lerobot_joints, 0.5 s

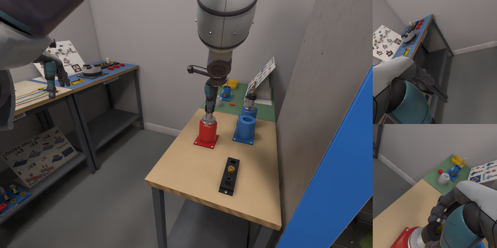R joints 18 131 -46 108 -135 1 -88, 499 -739 189, 0 1 -100, 92 -40 -1, 31, tips 20 31 153, 34 83 154, 9 82 154. L joints 132 19 -102 122 64 -85 106, 589 -117 273, 0 0 -100, -100 0 0, 119, tips 21 13 152, 30 -130 154, 6 -130 154. Torso joints 459. Base. Camera -214 -481 538, 84 -18 -51, -19 -98 2
{"right_j1.pos": 17.5, "right_j2.pos": 131.1, "right_j3.pos": -46.2, "right_j4.pos": 108.1, "right_j5.pos": -134.7, "right_j6.pos": 0.7, "right_j7.pos": -87.9, "right_grip.pos": 26, "right_thumb_x.pos": 20.3, "right_thumb_y.pos": 30.7, "right_thumb_z.pos": 152.9, "right_index_x.pos": 34.3, "right_index_y.pos": 82.6, "right_index_z.pos": 154.4, "right_middle_x.pos": 8.6, "right_middle_y.pos": 82.3, "right_middle_z.pos": 154.0, "left_j1.pos": 132.0, "left_j2.pos": 19.2, "left_j3.pos": -101.5, "left_j4.pos": 121.8, "left_j5.pos": 64.1, "left_j6.pos": -85.3, "left_j7.pos": 105.6, "left_grip.pos": 100, "left_thumb_x.pos": 21.4, "left_thumb_y.pos": 13.5, "left_thumb_z.pos": 151.9, "left_index_x.pos": 29.9, "left_index_y.pos": -129.6, "left_index_z.pos": 153.6, "left_middle_x.pos": 5.8, "left_middle_y.pos": -130.1, "left_middle_z.pos": 154.5, "t1.pos": 459.0, "forward.pos": 0.0, "left.pos": 0.0, "turn_left.pos": 0.0}

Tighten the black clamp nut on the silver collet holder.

{"right_j1.pos": 9.0, "right_j2.pos": 131.7, "right_j3.pos": -29.7, "right_j4.pos": 111.3, "right_j5.pos": -106.4, "right_j6.pos": 46.9, "right_j7.pos": -55.9, "right_grip.pos": 13, "right_thumb_x.pos": 26.4, "right_thumb_y.pos": 68.1, "right_thumb_z.pos": 139.9, "right_index_x.pos": 31.3, "right_index_y.pos": 63.6, "right_index_z.pos": 148.4, "right_middle_x.pos": 7.6, "right_middle_y.pos": 64.3, "right_middle_z.pos": 147.0, "left_j1.pos": 132.0, "left_j2.pos": 19.2, "left_j3.pos": -101.5, "left_j4.pos": 121.8, "left_j5.pos": 64.1, "left_j6.pos": -85.3, "left_j7.pos": 105.7, "left_grip.pos": 100, "left_thumb_x.pos": 21.4, "left_thumb_y.pos": 13.5, "left_thumb_z.pos": 151.9, "left_index_x.pos": 29.9, "left_index_y.pos": -129.6, "left_index_z.pos": 153.6, "left_middle_x.pos": 5.8, "left_middle_y.pos": -130.1, "left_middle_z.pos": 154.5, "t1.pos": 458.8, "forward.pos": 0.1, "left.pos": 0.0, "turn_left.pos": 0.0}
